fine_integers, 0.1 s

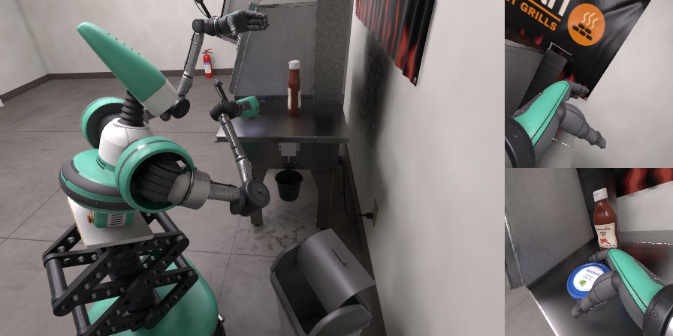R 626 93 895, 47 70 -54, 88 -44 20, 96, tips 15 -15 122, 21 105 124, 4 104 125, -12 103 122, -28 101 104. L 611 26 1208, -13 -97 -19, -93 19 -31, 96, tips 15 12 123, 21 -106 124, 4 -106 125, -13 -107 122, -28 -104 102. Camera -41 -890 1386, 46 69 -55, 80 -59 -7
62599,9258,89479,-20440,-14216,-12690,9600,1491,-1481,12181,2076,10493,12444,413,10426,12501,-1206,10260,12176,-2832,10115,10410,61146,2615,120842,10262,-16547,12363,9600,1507,1202,12308,2110,-10570,12422,396,-10624,12529,-1255,-10688,12155,-2813,-10440,10220

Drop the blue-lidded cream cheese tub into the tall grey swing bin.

62595,9262,89475,-20437,-14215,-12695,8745,1491,-1281,12281,2078,10253,12477,413,10326,12501,-1210,9925,12119,-2747,9776,10578,61156,2603,120840,10263,-16549,12360,9600,1504,1195,12310,2112,-10563,12425,394,-10616,12531,-1257,-10692,12153,-2813,-10436,10223
